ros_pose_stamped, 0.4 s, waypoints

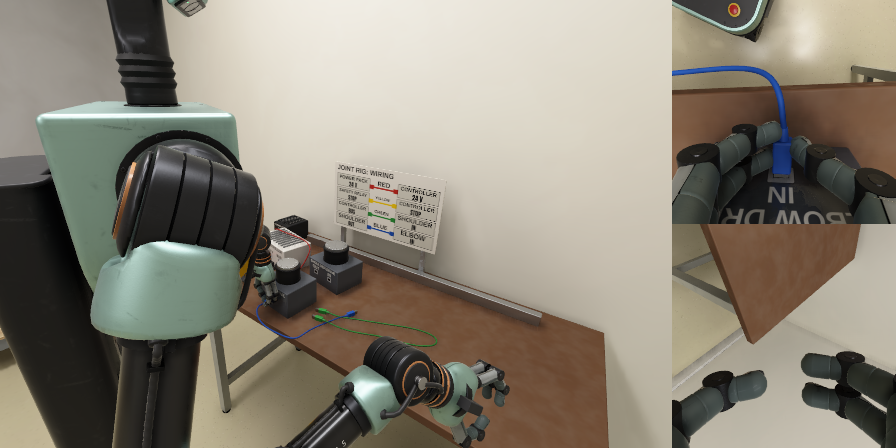R 468 -312 236, 78 -14 -61, 62 24 75, 23, tips 0 -20 129, 12 19 131, -12 20 131. L 274 392 58, 4 1 -100, -36 93 0, 7, tips 0 12 145, 12 -9 146, -12 -13 147. Base. Camera 58 -528 717, 43 82 -38, 89 -45 2
right_pose: {position: {x: 0.4679, y: -0.3118, z: 0.2363}, orientation: {x: 0.577, y: 0.686, z: 0.221, w: 0.385}}
right_gripper: {position: 0.0225}
right_thumb: {thumb_x: 0.0000, thumb_y: -0.0202, thumb_z: 0.1294}
right_index: {index_x: 0.0115, index_y: 0.0194, index_z: 0.1309}
right_middle: {middle_x: -0.0115, middle_y: 0.0195, middle_z: 0.1309}
left_pose: {position: {x: 0.2745, y: 0.3922, z: 0.0577}, orientation: {x: -0.183, y: 0.983, z: 0.002, w: 0.020}}
left_gripper: {position: 0.0066}
left_thumb: {thumb_x: 0.0000, thumb_y: 0.0122, thumb_z: 0.1446}
left_index: {index_x: 0.0115, index_y: -0.0094, index_z: 0.1464}
left_middle: {middle_x: -0.0115, middle_y: -0.0134, middle_z: 0.1467}
base: {forward: 0.0000, left: 0.0000, turn_left: 0.000}

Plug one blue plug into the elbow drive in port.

right_pose: {position: {x: 0.4694, y: -0.3110, z: 0.2358}, orientation: {x: 0.577, y: 0.686, z: 0.220, w: 0.384}}
right_gripper: {position: 0.0229}
right_index: {index_x: 0.0115, index_y: 0.0193, index_z: 0.1310}
right_middle: {middle_x: -0.0115, middle_y: 0.0200, middle_z: 0.1311}
left_pose: {position: {x: 0.2857, y: 0.3968, z: 0.0593}, orientation: {x: -0.183, y: 0.983, z: 0.004, w: 0.027}}
left_gripper: {position: 0.0000}
left_thumb: {thumb_x: 0.0000, thumb_y: -0.0151, thumb_z: 0.1288}
left_index: {index_x: 0.0115, index_y: 0.0114, index_z: 0.1356}
left_middle: {middle_x: -0.0115, middle_y: 0.0095, middle_z: 0.1358}
